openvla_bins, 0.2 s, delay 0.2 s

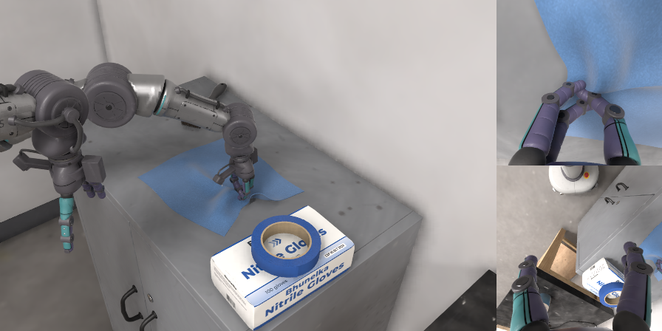R -217 67 627, -1 78 62, 10 -62 78, 83, tips 0 -50 96, 8 49 97, -8 49 97. L -11 58 960, 4 75 66, -68 -46 57, 0, tips 0 2 95, 8 1 97, -8 16 89. Camera 662, 1 -78 -62

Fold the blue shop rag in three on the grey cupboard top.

128 128 128 128 128 128 255 128 128 128 128 128 128 128 128 128 128 128 128 128 128 128 0 128 129 129 128 127 129 128 127 129
